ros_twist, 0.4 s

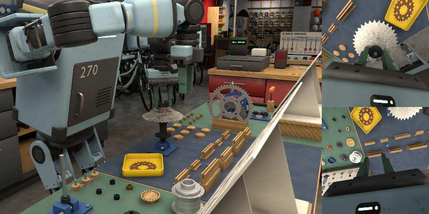R 498 -116 273, 0 0 -100, 0 100 0, 35. L 352 29 178, 0 0 -100, -79 -61 0, 37. Camera 833 -931 451, -44 86 -26, 89 45 0

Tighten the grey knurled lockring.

right_twist: {linear: {x: 0.000, y: 0.000, z: 0.000}, angular: {x: 0.00, y: 0.00, z: 0.00}}
right_gripper: {position: 0.045}
left_twist: {linear: {x: 0.001, y: 0.001, z: 0.000}, angular: {x: 0.00, y: 0.00, z: -0.01}}
left_gripper: {position: 0.052}
